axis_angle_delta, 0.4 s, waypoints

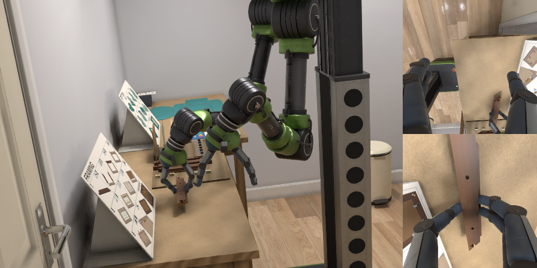R 491 149 849, -8 -1 -100, -100 -1 8, 24, tips 0 -20 145, 12 21 146, -12 21 146. L 358 496 997, 2 2 -100, 99 -14 2, 126, tips 0 75 145, 12 -74 147, -12 -74 147. Base. Camera 446 1768 1502, -3 -96 -28, -99 6 -11

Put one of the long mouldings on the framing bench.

right position: 0.3 0.5 -2.2; rotation: 0.99 0.15 0.06 0.4; gripper: 0.9; thumb: 0.0 1.0 -0.3; index: 0.0 -1.0 -0.3; middle: 0.0 -1.0 -0.3
left position: 0.0 0.0 0.0
base: 0.0 0.0 0.0
